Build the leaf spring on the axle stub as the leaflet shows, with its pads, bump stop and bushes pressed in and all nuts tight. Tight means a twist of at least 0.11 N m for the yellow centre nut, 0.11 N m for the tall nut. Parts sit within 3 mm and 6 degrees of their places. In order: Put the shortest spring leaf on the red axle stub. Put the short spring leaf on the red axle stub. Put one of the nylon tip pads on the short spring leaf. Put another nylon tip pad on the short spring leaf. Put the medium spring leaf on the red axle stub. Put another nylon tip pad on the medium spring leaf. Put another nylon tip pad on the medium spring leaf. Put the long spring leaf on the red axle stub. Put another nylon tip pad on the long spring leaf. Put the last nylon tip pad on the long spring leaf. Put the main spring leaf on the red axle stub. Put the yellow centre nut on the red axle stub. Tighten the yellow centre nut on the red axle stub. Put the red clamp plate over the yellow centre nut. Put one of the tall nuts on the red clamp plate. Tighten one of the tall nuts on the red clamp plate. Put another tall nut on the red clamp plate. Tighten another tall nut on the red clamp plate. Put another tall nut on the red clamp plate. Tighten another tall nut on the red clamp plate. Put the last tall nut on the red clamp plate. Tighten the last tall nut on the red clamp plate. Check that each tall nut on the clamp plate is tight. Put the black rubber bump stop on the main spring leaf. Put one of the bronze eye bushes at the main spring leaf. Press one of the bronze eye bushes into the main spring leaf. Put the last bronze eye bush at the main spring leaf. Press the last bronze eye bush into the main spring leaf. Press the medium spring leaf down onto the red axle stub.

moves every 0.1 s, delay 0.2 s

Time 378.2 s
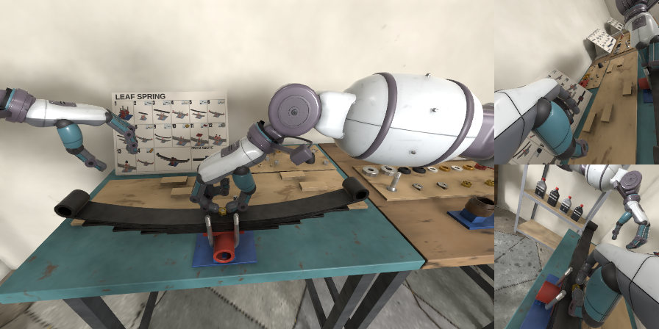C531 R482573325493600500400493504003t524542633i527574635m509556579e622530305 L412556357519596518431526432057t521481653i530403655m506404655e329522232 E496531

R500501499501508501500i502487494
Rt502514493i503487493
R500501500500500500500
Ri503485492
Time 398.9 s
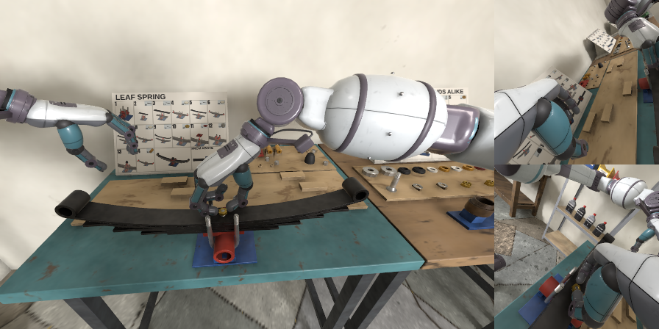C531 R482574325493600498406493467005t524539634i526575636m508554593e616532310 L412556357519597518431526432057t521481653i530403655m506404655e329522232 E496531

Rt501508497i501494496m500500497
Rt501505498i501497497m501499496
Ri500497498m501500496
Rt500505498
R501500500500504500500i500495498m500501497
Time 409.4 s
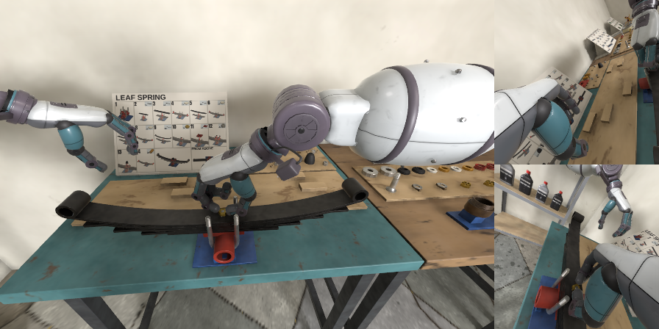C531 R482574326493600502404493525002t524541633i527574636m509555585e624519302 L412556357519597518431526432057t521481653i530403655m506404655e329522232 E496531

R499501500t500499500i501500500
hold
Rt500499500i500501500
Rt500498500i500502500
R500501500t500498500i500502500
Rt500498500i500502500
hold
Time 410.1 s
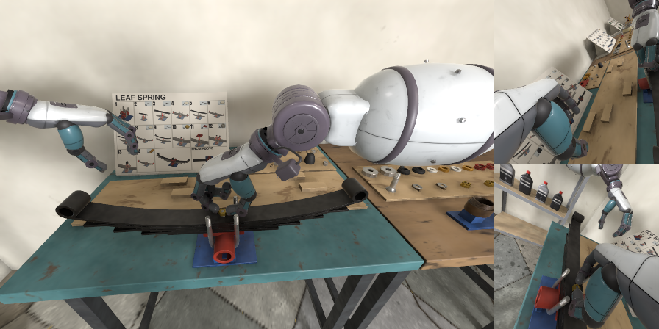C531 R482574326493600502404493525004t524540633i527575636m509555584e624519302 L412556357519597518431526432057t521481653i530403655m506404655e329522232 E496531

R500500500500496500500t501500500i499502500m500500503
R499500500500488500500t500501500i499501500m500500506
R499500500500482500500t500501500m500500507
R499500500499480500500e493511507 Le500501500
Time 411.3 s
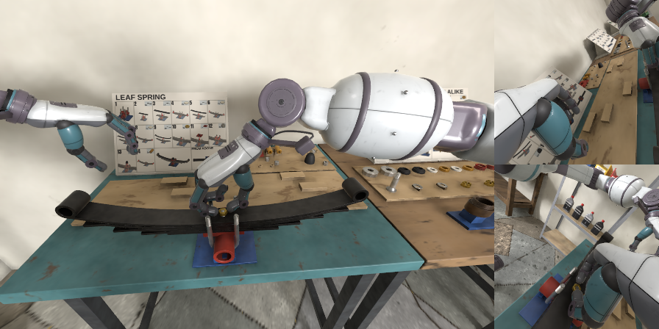C531 R482574325493600498405493468006t524539633i526577636m509554593e617530309 L412556357519597518431526432057t521481653i530403655m506404655e329522232 E496531

hold
hold
Rt500503500i500496500
Rt500505500i501494500
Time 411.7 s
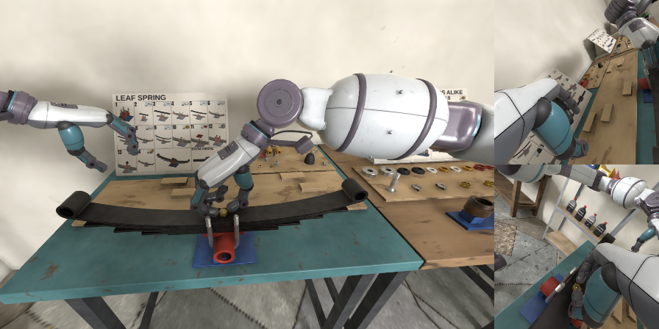C531 R482575326493600498406493467006t524539633i526577636m509554593e617530309 L412557357519597518431526432057t521481653i530403655m506404655e329522232 E496531

hold
Rt501502499i501497498
Rt501502498i501497497m500500498
Rm500500497
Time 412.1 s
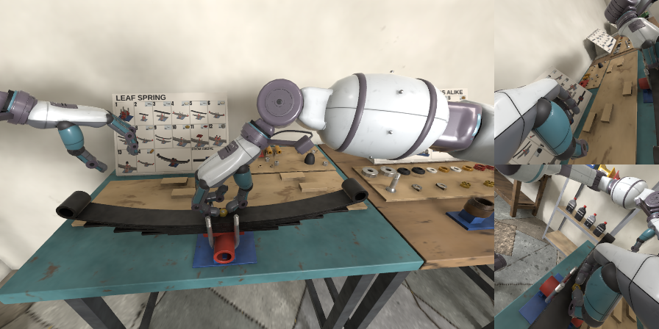C531 R482574326493600498406493467003t524541634i527574637m509554593e617530309 L412557357519597518431526432057t521481653i530403655m506404655e329522232 E496531

R500501499500504500500t500504499i500496499
R500500499500512500500t500504499m500500498
R500500499500518500500
R501501499500520500500e512484489
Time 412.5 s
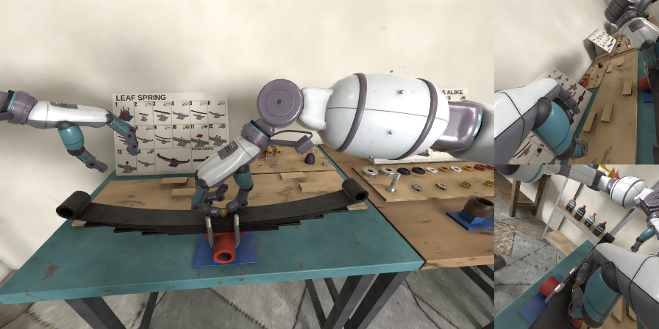C531 R482574326493600498405493469002t524541633i527574635m509555590e617530309 L412557357519597518431526432057t521481653i530403655m506404655e329522232 E496531

R501501499500521500500
R500501500500521500500t502505498m500500499
R501501500501520500500i501496498
R501501500501520500500
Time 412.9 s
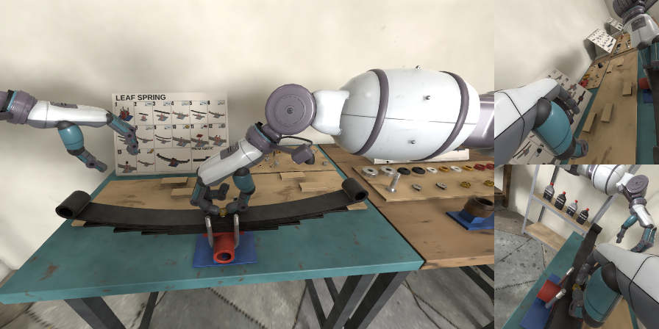C531 R482574326493600499400493496002t523541633i527573635m509555589e622524305 L412556357519596518431526432057t521481653i530403655m506404655e329522232 E496531

R501501500500516501500t502506497i501495497m500500498
R501501500500508501500
Rt502508497i501493497m500500498e501496498
hold
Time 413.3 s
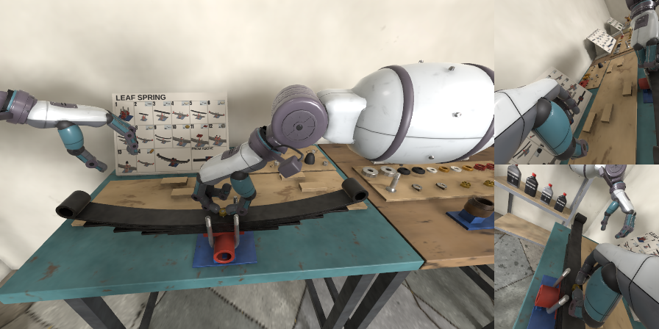C531 R482574326493600501403493523002t524541633i527573635m509555588e624519302 L412556357519596518431526432057t521481653i530403655m506404655e329522232 E496531

hold
Rt501509496i501491496m500500499
Rt501505498i501496498
R499501500t500500499i501500500m500500501
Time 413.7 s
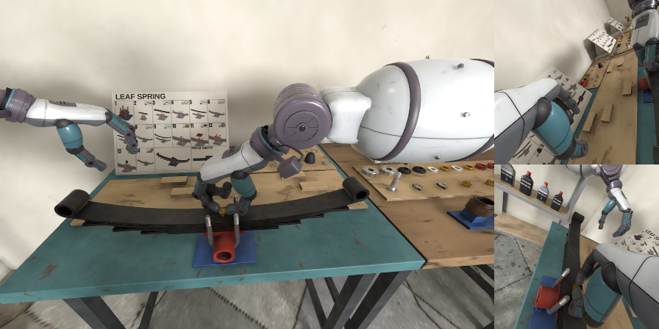C531 R483573325493600501403493525002t524542633i527573635m509555586e625517301 L412555357519596518431526432057t521481653i530403655m506404655e329522232 E496531

Rt500499500i500501500m500500501
Rt500499500
Rt500498500i499502500
hold
Rt500498500i500502500
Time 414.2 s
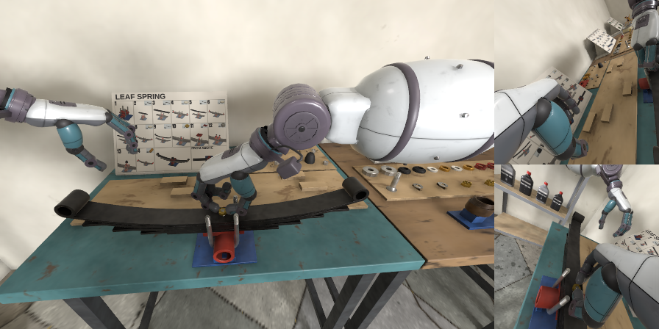C531 R482574325493600501403493525003t524540633i527575635m509555586e624517301 L412556357519597518431526432057t521481653i530403655m506404655e329522232 E496531

Ri500502500m500500501
R500500500500496500500t501500500m500500504
R500500501500488500500m500500505
R500500501500482500500t500501501m500500504
R499500500500480500500m500500503
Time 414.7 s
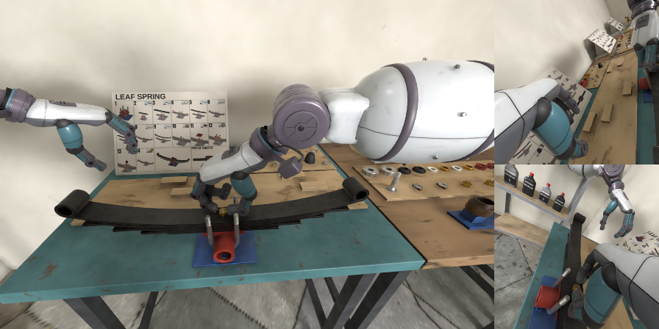C531 R482573326493600501402493517006t524539633i527577635m509554590e624519302 L412555357519596518431526432057t521481653i530403655m506404655e329522232 E496531

R499500500500480500500e491512509
R499500500500480500500
R500501500499480499500
R500500500499480499500
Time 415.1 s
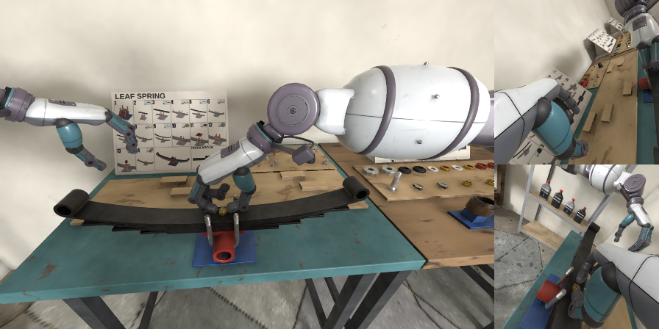C531 R482573325493600500401493492006t524540634i527577635m509554592e622522304 L412555356519597518431526432057t521481653i530403655m506404655e329522232 E496531

R500501500499484500500e488508509
R499500500500492500500
hold
hold
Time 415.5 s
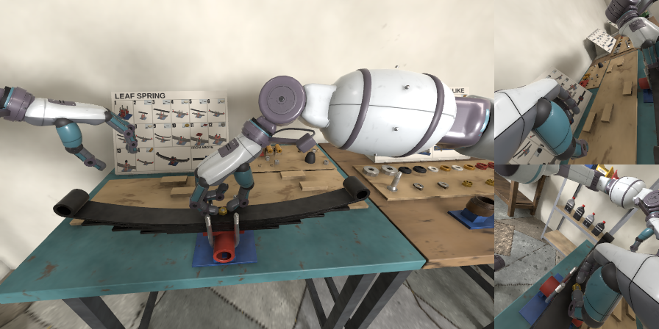C531 R482573325493600498406492467005t524540634i527577635m509554593e618528308 L412555356519597518431526432057t521481653i530403655m506404655e329522232 E496531

hold
Ri500496500
Ri500495500
Ri500495500
Rt501503498i501497498
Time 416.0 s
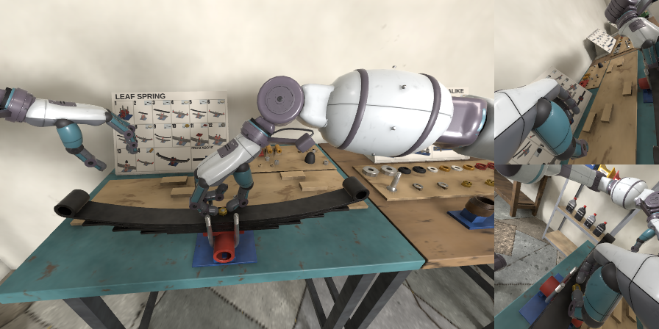C531 R482573325493600498406493467005t524540634i526576635m509554593e617528309 L412555357519597518431526432057t521481653i530403655m506404655e329522232 E496531

Rt501504498m500500498
Rt501505498i501497498m500500497
R501501500500504500500
R501501500500512500500i500496499m500500497
R501501500500518500500t500505499m500500496
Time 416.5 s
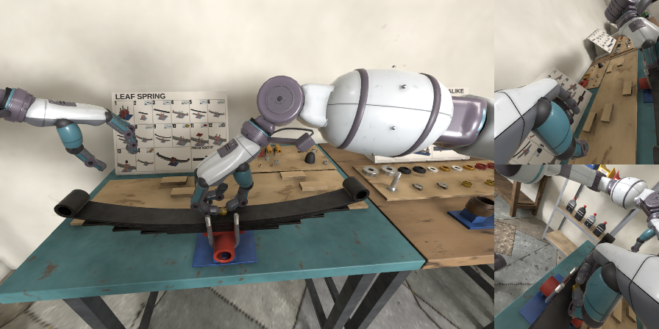C531 R482573325493600498406493467003t524541633i527574635m509555591e617528309 L412555357519597518431526432057t521481653i530403655m506404655e329522232 E496531

R501501500500520500500i500495498m500500496
R501501500500521500500t501506498i501494498e511484489
R500501500500521500500i501493497
R500501500500520500500m500500499
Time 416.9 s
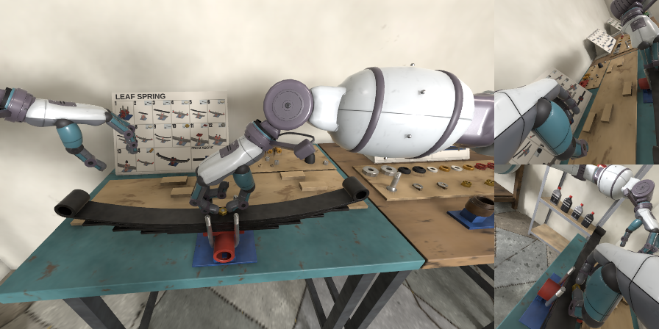C531 R482573325493600499401493489003t524541633i527574635m509555586e621524306 L412555357519596518431526432057t521481653i530403655m506404655e329522232 E496531

R501502500500520501500t501507497e506484491
R500501500501516501500t501508497i502492496
R500501500501508500500
Rt501509497i502491496
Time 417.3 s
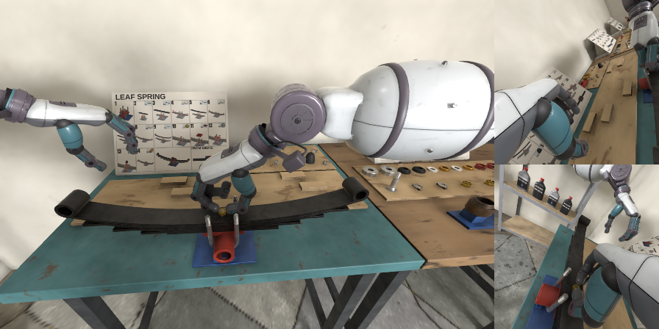C531 R482573325493600500402493518003t524541633i527574635m509555585e624517302 L412555357519596518431526432057t521481653i530403655m506404655e329522232 E496531

hold
R500501500500500500500t500510496i501490495m500500499
Rt500505498i500495498
Rt500499500i501500500m500500501
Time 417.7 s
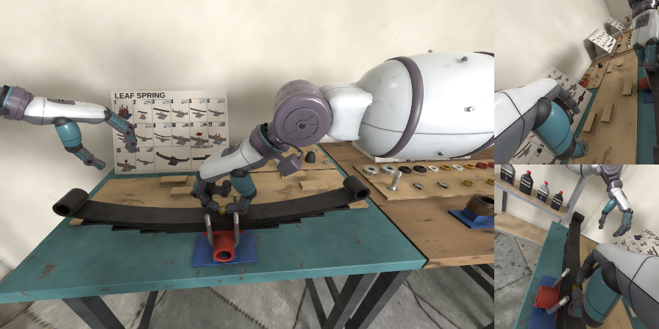C531 R483572325493600502403493525002t525541633i527574635m509555585e624514301 L412554356519596518431526432057t521481653i530403655m506404655e329522232 E496531

R500501500i500501500m500500501
Ri500501500
Rt500498500i500502500
hold
R499500500500496500500
R499500500500488500500m500500503
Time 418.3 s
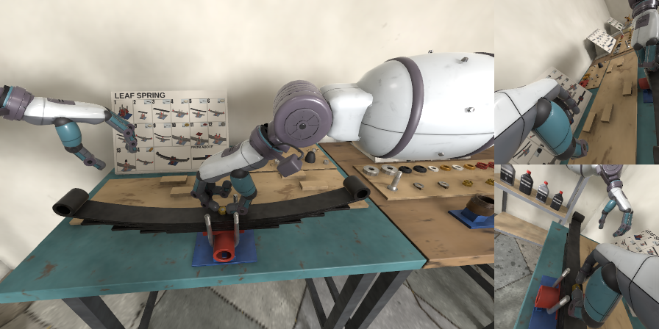C531 R483572325493600502403493525004t524540633i527575635m509555585e624514301 L412554356519597518431526432057t521481653i530403655m506404655e329522232 E496531

R499500500500482500500i499501500m500500505
R499500501500480500500m500500506
R499500501499480500500t500501500
R499500501499480500500m500500503e490512510
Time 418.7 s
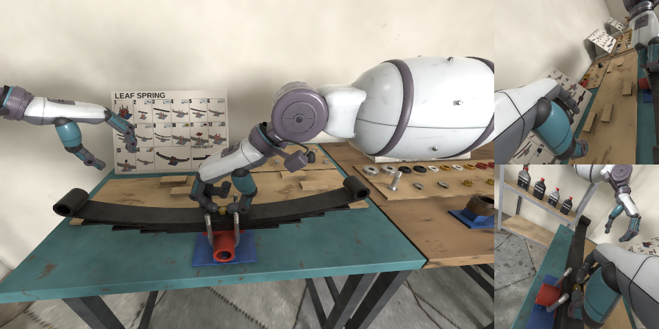C531 R482572325493600501400493507006t524539633i527577636m509554589e623520303 L412554356519597518431526432057t521481653i530403655m506404655e329522232 E496531

R499501500499480500500
R498501500500480500500
R499501500500484500500
hold
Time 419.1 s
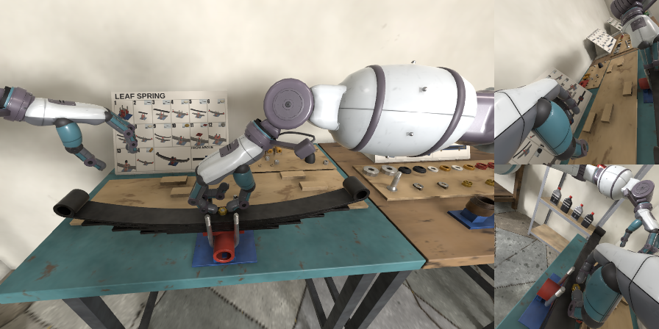C531 R482573325493600499402493481005t524540633i526577636m509554592e620524307 L412555357519597518431526432057t521481653i530403655m506404655e329522232 E496531

hold
hold
hold
Rt500503500i501496500
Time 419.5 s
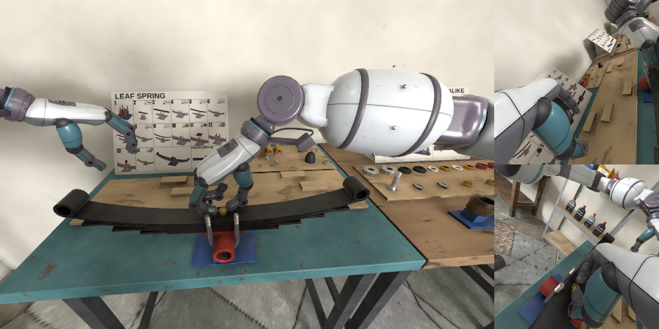C531 R482573325493600498406493467005t524540633i526577636m509554593e617528309 L412555356519597518431526432057t521481653i530403655m506404655e329522232 E496531

Rt500505500i501495500
R500501500500499500500t500499500i501495500
Rt500499500i500499500
Rt500503498i500496498m500500499
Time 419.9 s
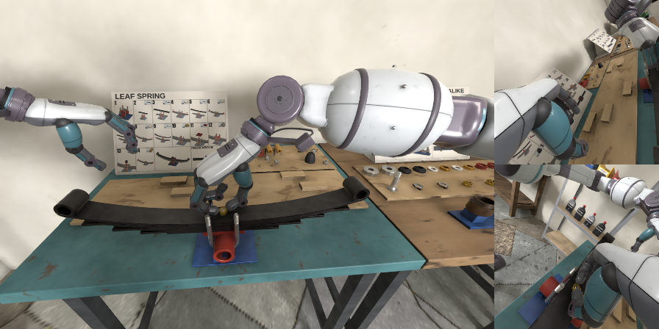C531 R482573325493600498406493468003t524541633i527574636m509554593e617528309 L412555356519597518431526432057t521481653i530403655m506404655e329522232 E496531

Ri500497498m500500498
Rm500500497
R500500500t500504499
R500500500500505500500m500500498
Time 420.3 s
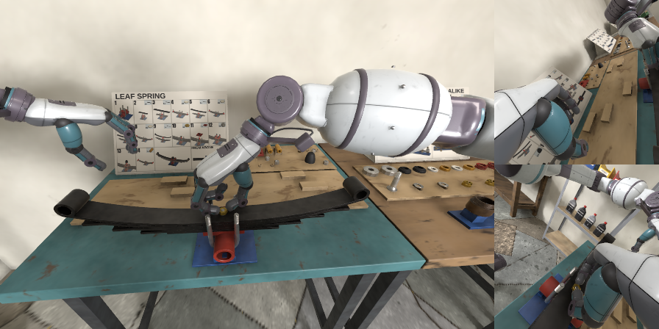C531 R482573325493600498406493467003t524540633i527573635m509554592e617528309 L412555356519597518431526432057t521481653i530403655m506404655e329522232 E496531

R500500500500513500500e508490493
R501501500500518500500
R501501500500520500500
R501501500500520500500e511483489
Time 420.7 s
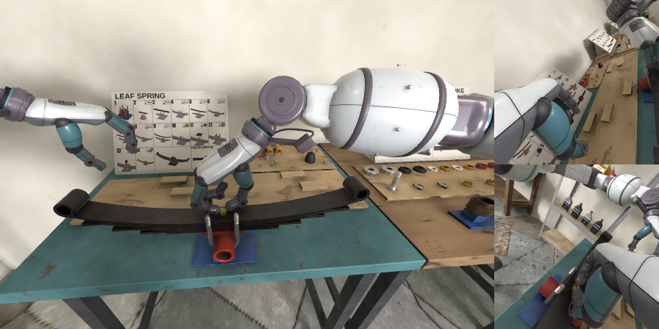C531 R482573325493600498403493475002t524541633i527573635m509554589e618525308 L412555356519596518431526432057t521481653i530403655m506404655e329522232 E496531

R501501500500520500500t502505498i501496499m500500499
R501501500500520500500i501495498m500500498
R501501500501520500500t501506498i501494498
R501500500501516500500m500500498e504485493
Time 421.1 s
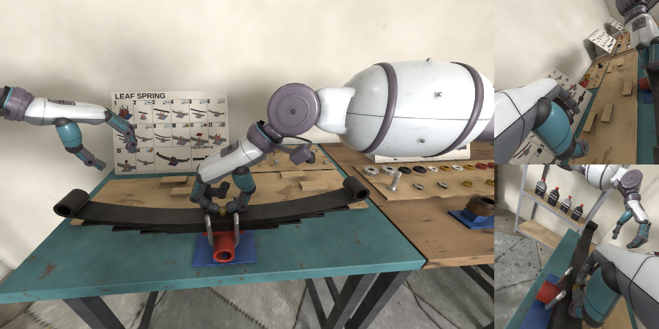C531 R482573326493600500400494504002t524541633i527573635m509554589e622519304 L412555357519596519431526432057t521481653i530403655m506404655e329522232 E496531

R500500499501508501500t501507498i501493497
Rt501508497i501492496
R500501500500500500500t502508497m500500499
Rt502509497i502491496m500500498
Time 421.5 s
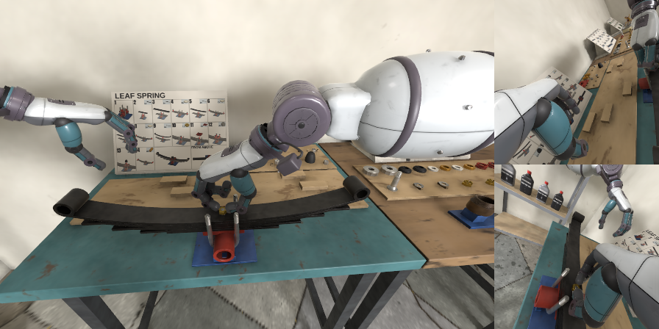C531 R483572326493600502403493525001t524542633i527573636m509555586e624513301 L412555356519596518431526432057t521481653i530403655m506404655e329522232 E496531

Rt501504498i501495498m500500499
Rt499500500i499500500m500500501
Rt500499500i500501500
Rt500499500
Rt500498500i500502500
Rt500498500
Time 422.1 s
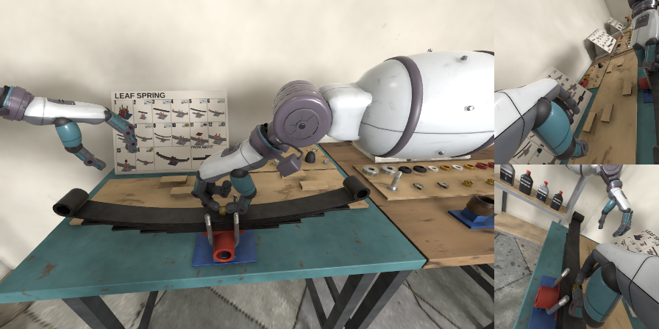C531 R482572325493600502403493525002t523541633i527573636m509554586e624513301 L412555356519597518431526432057t521481653i530403655m506404655e329522232 E496531

Rt500498500i499502500
Ri499502500m500500502
R500500500500496500500t501500500i500502500m500500504
R500500500500488500500m500500505
R499500500500482500500m500500504
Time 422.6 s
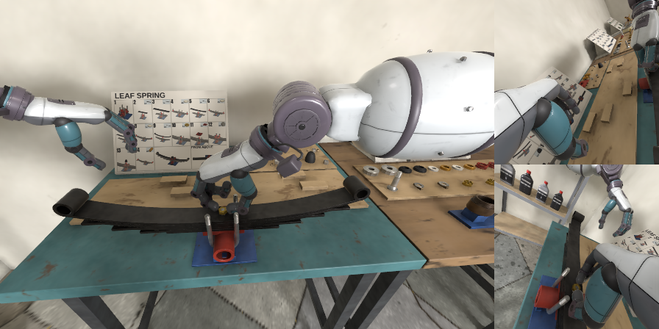C531 R482573325493600502403493525006t523539633i526576636m509554587e624514301 L412555356519597518431526432057t521481653i530403655m506404655e329522232 E496531

R499500500500480500500
R499500501499480500500m500500502e492514510
R500500501499480500500
R499500500499480500500
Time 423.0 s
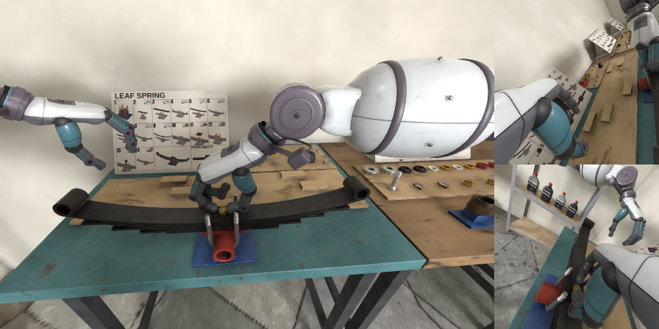C531 R482572325493600501400493503006t524539633i527577636m509554592e623519303 L412555356519597518431526432057t521481653i530403655m506404655e329522232 E496531

R499501500500480500500
R499501500500484499500e488508510
hold
R500499500499498500500
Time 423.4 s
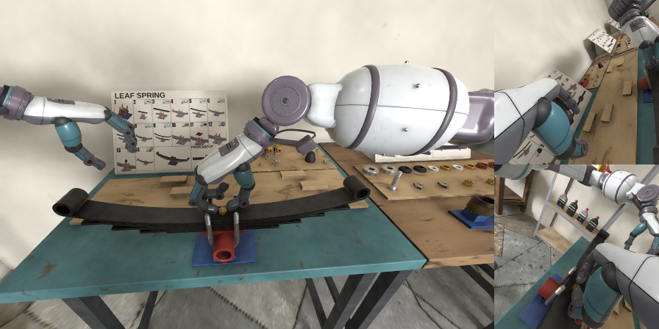C531 R482572325493600498404493474006t524539633i527577636m509554593e619525307 L412554356519597518431526432057t521481653i530403655m506404655e329522232 E496531

hold
R501501500500500500500
R500501500
hold
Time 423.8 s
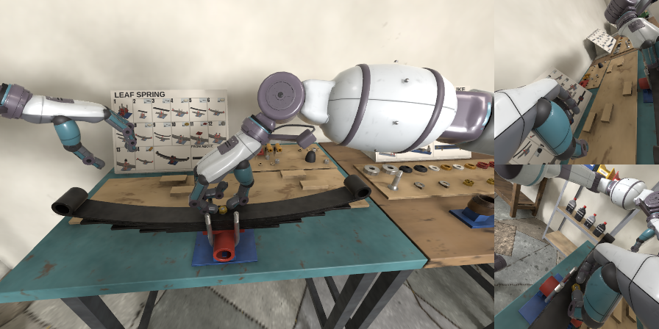C531 R482572325493600497406492467006t524539633i527577636m509554593e617525309 L412554356519596518431526432057t521481653i530403655m506404655e329522232 E496531

Rt500503501i500496500
Rt500505501i500495500
Rt500504500i501495500
Rt500503498i501497498m500500499
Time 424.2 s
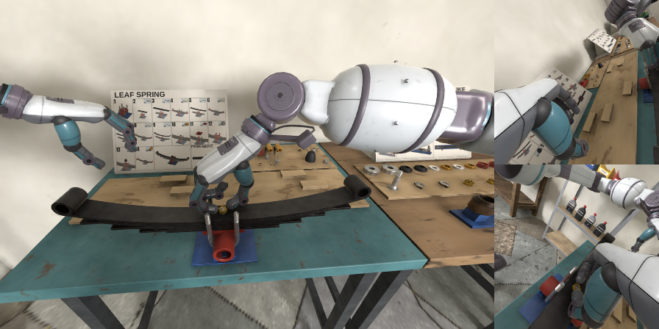C531 R482572325493600498406493467005t524540633i527577636m509554593e617525308 L412554356519597518431526432057t521481653i530403655m506404655e329522232 E496531

Rm500500498
Ri500497497m500500497
R500500500500504500500m500500497
R500500500500512500500
R501500500500518500500e512485489
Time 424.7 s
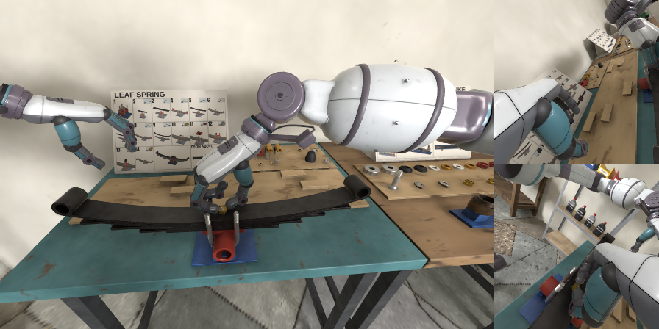C531 R482572325493600498406493467003t524541633i527575635m509554591e617525308 L412554356519597518431526432057t521481653i530403655m506404655e329522232 E496531

R502500499500520500500i500498500m500500499
R501500500500521500500t501502499
R501500500500521500500t501503499i500497499
R501500500501520500500t502504499i501496499m500500499
